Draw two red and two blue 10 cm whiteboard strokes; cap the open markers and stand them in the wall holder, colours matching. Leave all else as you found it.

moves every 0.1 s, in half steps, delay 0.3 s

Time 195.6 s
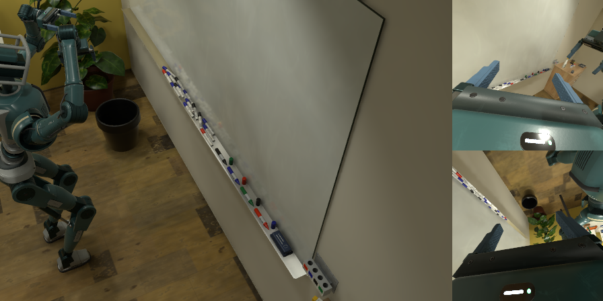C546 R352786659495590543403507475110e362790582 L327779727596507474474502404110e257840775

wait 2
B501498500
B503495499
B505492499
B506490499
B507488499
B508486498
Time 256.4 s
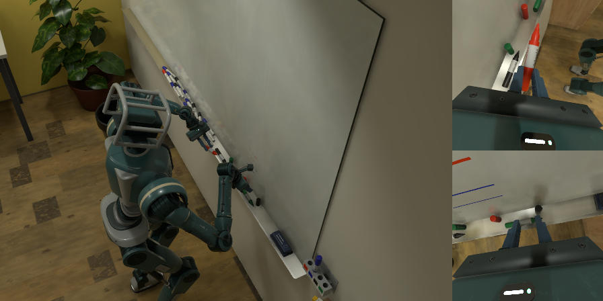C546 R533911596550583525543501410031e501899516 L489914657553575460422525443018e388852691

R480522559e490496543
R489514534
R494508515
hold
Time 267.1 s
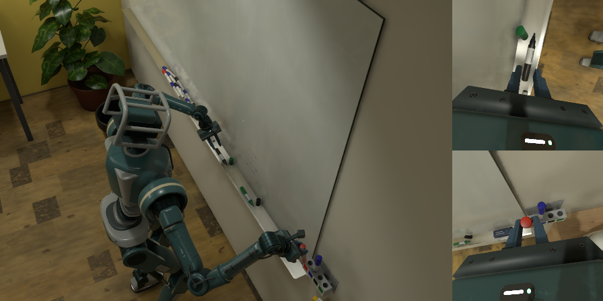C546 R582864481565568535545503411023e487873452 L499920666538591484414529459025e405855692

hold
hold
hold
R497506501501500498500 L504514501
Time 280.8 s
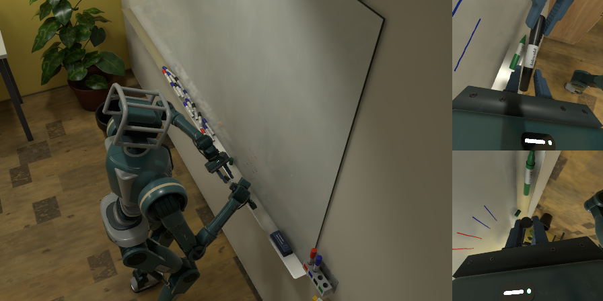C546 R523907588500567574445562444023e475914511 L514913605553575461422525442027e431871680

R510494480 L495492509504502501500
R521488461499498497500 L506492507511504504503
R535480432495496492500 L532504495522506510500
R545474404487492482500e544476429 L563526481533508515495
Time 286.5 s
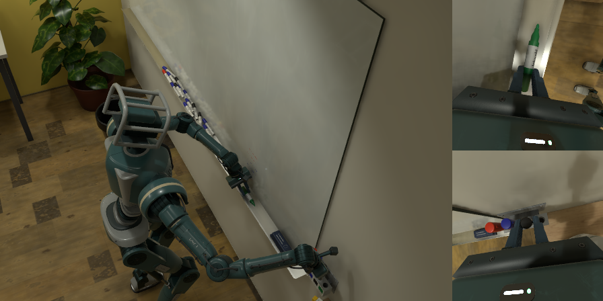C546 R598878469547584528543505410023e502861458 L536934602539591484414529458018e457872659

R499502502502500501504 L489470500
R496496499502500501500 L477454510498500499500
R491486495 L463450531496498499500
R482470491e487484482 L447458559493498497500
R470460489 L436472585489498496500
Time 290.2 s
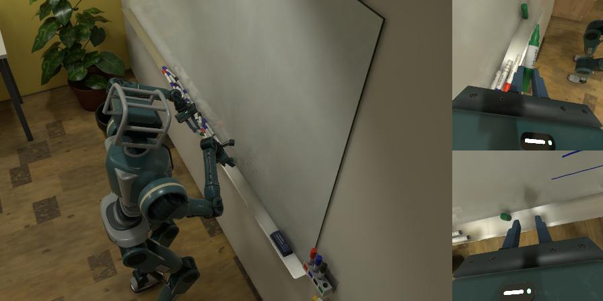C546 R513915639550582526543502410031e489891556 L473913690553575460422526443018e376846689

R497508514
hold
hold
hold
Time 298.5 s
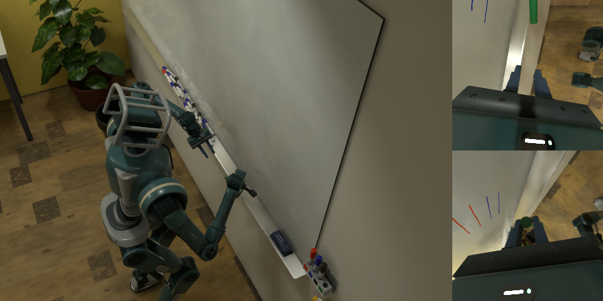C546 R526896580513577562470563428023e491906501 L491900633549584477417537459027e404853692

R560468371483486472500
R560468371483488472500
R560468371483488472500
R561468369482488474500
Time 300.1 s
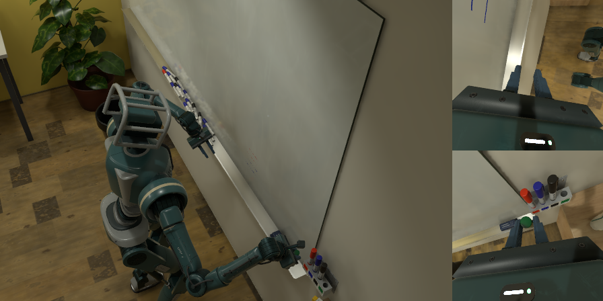C546 R576867472558573537538516409023e485874452 L491900633549584477417537459027e404852692

R564498467492498488500
R562506496496500494500
R552510509
R534508511
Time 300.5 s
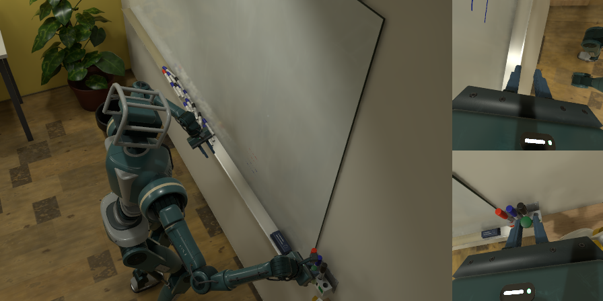C546 R589864457565568535544503410023e490866451 L491900633549584477417537459027e404852692

R516506508500500500500
R505504504
hold
hold
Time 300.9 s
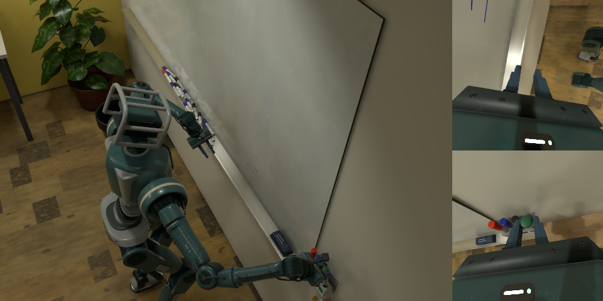C546 R597865459566567534544502410023e494862452 L491900633549584477417537459027e404852692

hold
hold
R500506500
R502512501
R501518503499502497500
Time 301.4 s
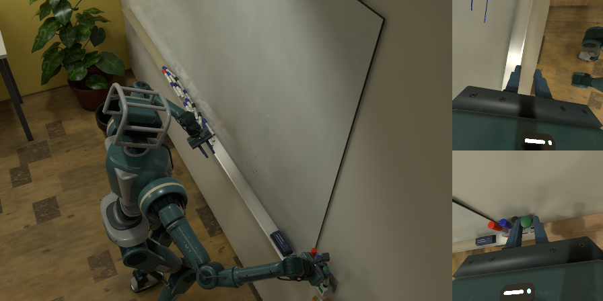C546 R597865459566567534544502410023e494862452 L491900633549584477417537459027e404852692

R501520503
R498518499
R497510497501500498500
R496506499499500502500
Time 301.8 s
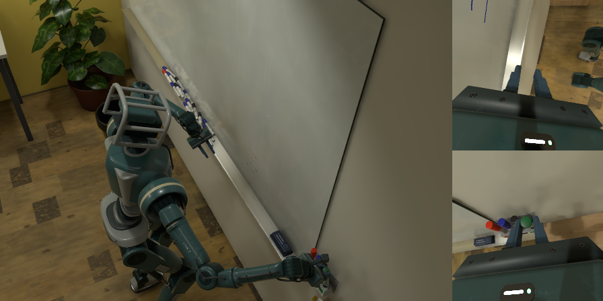C546 R597868459566567533544501410023e493865453 L491900633549584477417537459027e404852692

R500504500498500506500
R507502503496500509500
R511504504496500511500
R511502504497500514500
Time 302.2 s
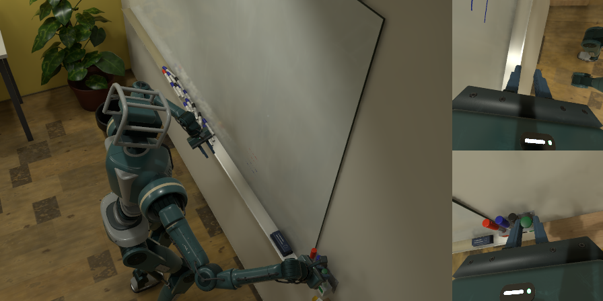C546 R597870459566567533544502410023e493865453 L491900633549584477417537459027e404852692

R512502502498500512500
R512502502496500511500
R512502502495500513500
R513506505495500513500
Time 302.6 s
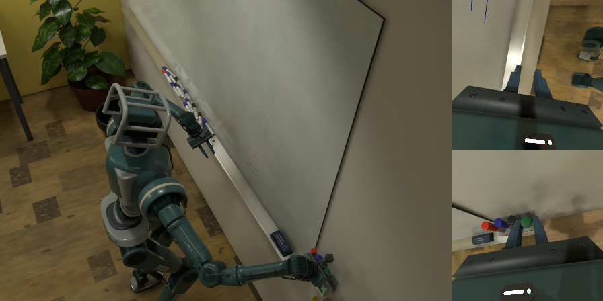C546 R599871460560574532544503410023e498860454 L491900633549584477417537459027e404852692

R513510505495500513500
R510516506494500510500
R509522505495500507500
R504526501
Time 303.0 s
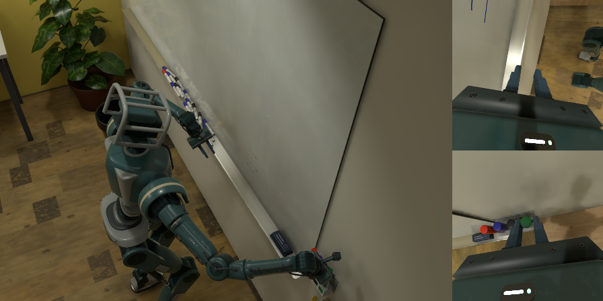C546 R602872461552580529543504410023e504856459 L491900633549584477417537459027e404852692

R502526501
R500520500
R500514500
R500506500
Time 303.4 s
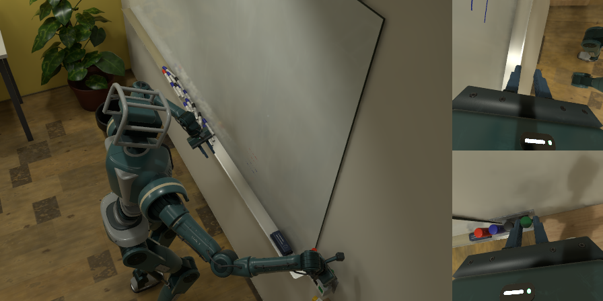C546 R603877461550582527543504410023e506857461 L491900633549584477417537459027e404852692

hold
R500502500
hold
R500502500500500500514
R500502500499500502504
hold
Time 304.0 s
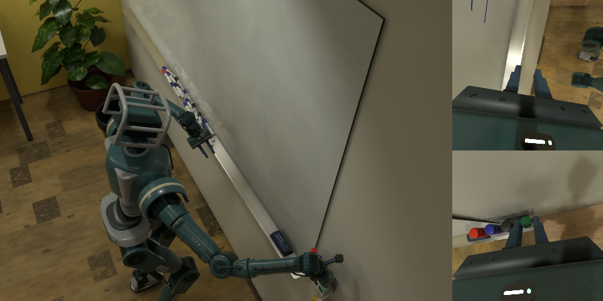C546 R603879462550582527543504410023e505858461 L491900633549584477417537459027e404852692

R496494499
R491488496
R482474491e483486478
R470464489
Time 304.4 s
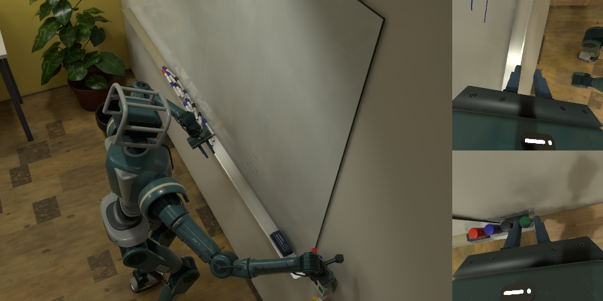C546 R603879462549583527543504410027e505858461 L491900633549584477417537459027e404852692

R457468490
R449478498
R447486505500498500500e447500460
R443494521500496500500e457528477
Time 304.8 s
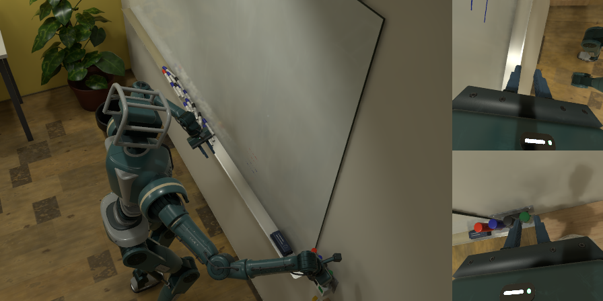C546 R598873460550582527543503410027e500855454 L491900633549584477417537459027e404852692

R438506534e462556492
R435514541500498500500e464566499
R428524560500496500500e459568501
R419534583499494502500e457570507
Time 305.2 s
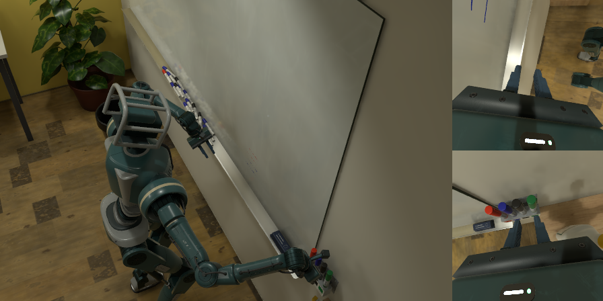C546 R586871463550582527545503411027e490860449 L491900633549584477417537459027e404852692

R415540594499494502500
R416540596499494502500
R421538594500494500500
R427536585500494500500
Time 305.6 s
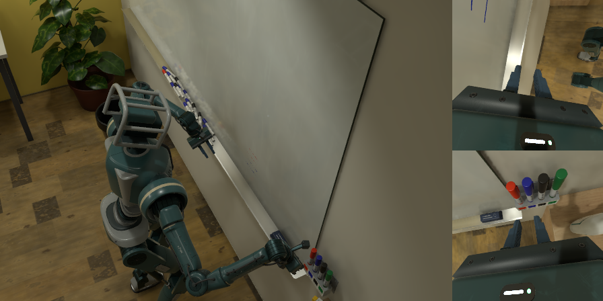C546 R571876477549583528547502412027e481875450 L491900633549584477417537459027e404852692

R443528566
R461520547501496503500
R481510527
R494504510
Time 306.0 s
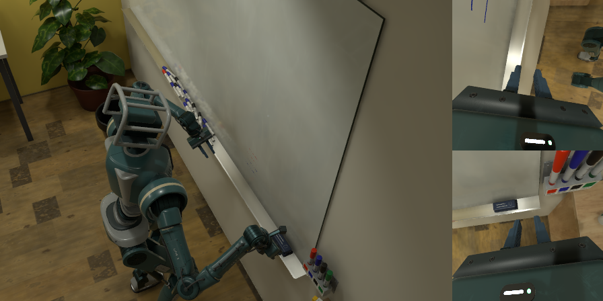C546 R555883495548583529550501413027e474884453 L491900633549584477417537459027e404852692

hold
R499500502
hold
hold
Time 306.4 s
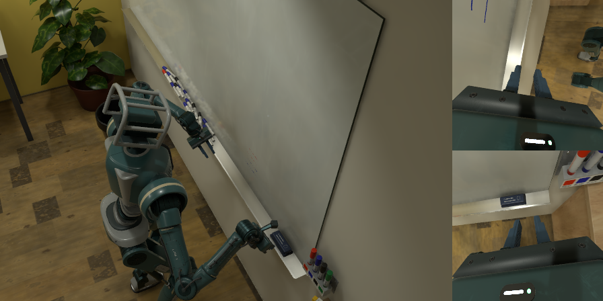C546 R551885500547583530551502414027e473885454 L491900633549584477417537459027e404852692

hold
hold
hold
hold
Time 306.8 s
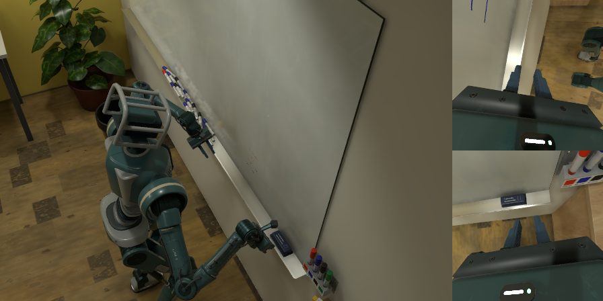C546 R551885500547583530551502414027e473885454 L491900633549584477417537459027e404852692

hold
hold
hold
hold
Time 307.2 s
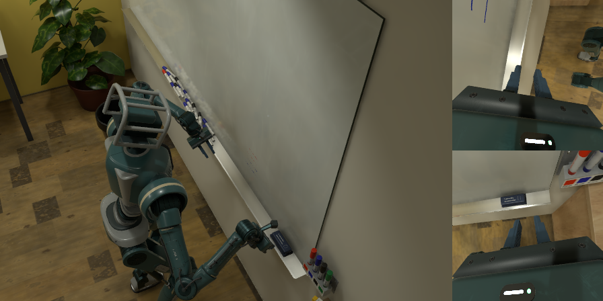C546 R551885500547583530551502414027e473885454 L491900633549584477417537459027e404852692

done
